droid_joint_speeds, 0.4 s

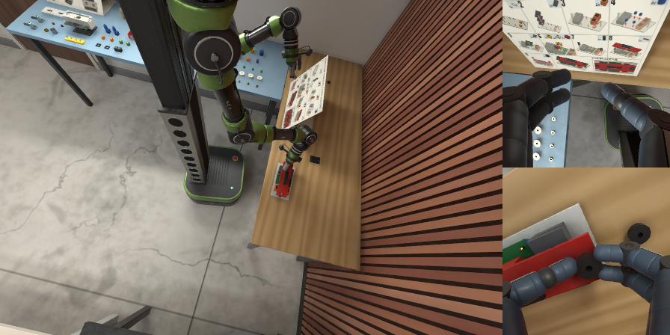R joints -16 8 68 -26 -102 -44, 447 -160 43, 3 4 -100, 49 87 5, 16, tips 0 -17 128, 12 15 130, -12 18 131. L joints 0 -14 142 31 -109 86, 404 188 351, 43 16 -89, -14 -96 -24, 32, tips 0 25 146, 12 -24 147, -12 -24 147. Torso joints 838. Base. Camera 168 -653 1069, 7 40 -91, 99 7 11

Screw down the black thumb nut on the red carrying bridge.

[0.28, 0.06, -0.08, 1.16, -0.19, 1.89, 0.99, 0.000, 0.000, 0.000, 0.000, 0.000, 0.000, 0.000, 0.000, 0.000, 0.00, 0.00, 0.00, 0.00, 0.00, 0.00, 0.75, 0.000, 0.000, 0.000, 0.000, 0.000, 0.000, 0.000, 0.000, 0.000, 0.000, 0.000, 0.000, 0.000]
